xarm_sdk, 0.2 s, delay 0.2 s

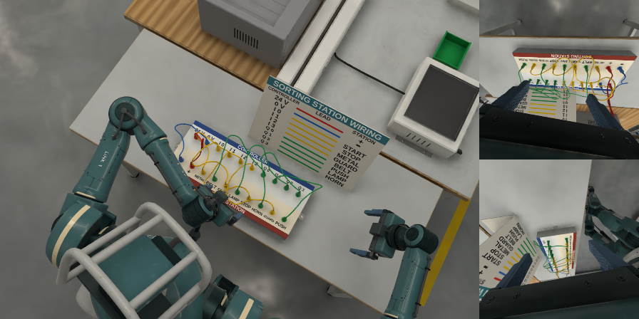R 437 -414 264, -4 47 -88, -100 -8 0, 110. L 317 -23 266, 39 -10 -91, 24 97 0, 110. Base. Camera 127 -173 1511, 25 13 -96, 49 -87 1
right.set_servo_cartesian([436.9, -413.7, 264.2, -180.0, 28.2, -85.2])
right.set_gripper_position(850)
left.set_servo_cartesian([316.6, -23.3, 266.4, -179.9, 24.0, 166.0])
left.set_gripper_position(850)
base.move(0.0, 0.0, 0.0)

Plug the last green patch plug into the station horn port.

finish()
